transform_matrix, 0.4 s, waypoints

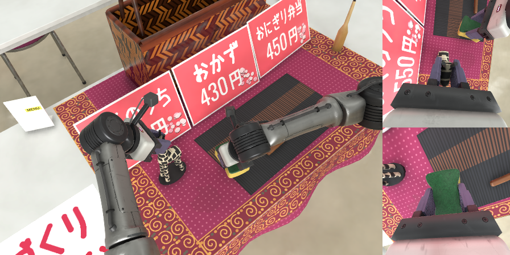R 577 64 776, 40 -9 -91, -22 -98 0, 50. L 674 221 880, -1 -64 -77, -100 1 0, 22. Camera 253 377 1509, 52 -31 -80, -60 -80 -8
right matrix: 0.892 -0.220 0.396 0.577 -0.203 -0.976 -0.085 0.064 0.405 -0.004 -0.914 0.776; gripper: 0.050
left matrix: -0.008 -1.000 -0.012 0.674 -0.765 0.014 -0.644 0.221 0.644 0.004 -0.765 0.880; gripper: 0.022

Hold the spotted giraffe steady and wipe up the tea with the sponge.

right matrix: 0.866 -0.318 0.386 0.602 -0.290 -0.948 -0.131 0.008 0.407 0.002 -0.913 0.784; gripper: 0.049
left matrix: -0.008 -1.000 -0.012 0.674 -0.766 0.014 -0.643 0.222 0.643 0.004 -0.766 0.880; gripper: 0.021
